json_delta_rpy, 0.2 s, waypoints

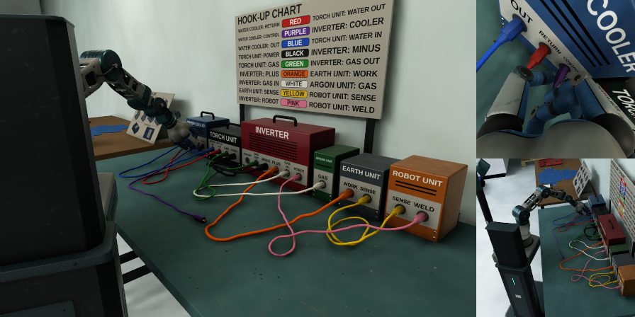R 666 -399 58, 26 -62 -74, -92 -38 0, 18, tips 0 -16 155, -12 0 128, 0 22 157, 24 0 97. Base. Camera -662 -192 391, 92 -28 -28, -30 -95 -2

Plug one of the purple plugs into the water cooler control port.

{"arm": {"position": {"x": -0.1, "y": 0.2, "z": -0.6}, "rotation": {"roll": 0.0, "pitch": 0.1, "yaw": 0.0}, "grip": 0.18, "thumb": {"thumb_x": 0.0, "thumb_y": -11.0, "thumb_z": 1.0}, "index": {"index_x": -0.5, "index_y": 0.0, "index_z": 0.0}, "middle": {"middle_x": 0.0, "middle_y": 1.6, "middle_z": 0.0}, "ring": {"ring_x": 0.5, "ring_y": 0.0, "ring_z": 1.9}}, "base": {"forward": 0.1, "left": 0.0, "turn_left": 0.0}}
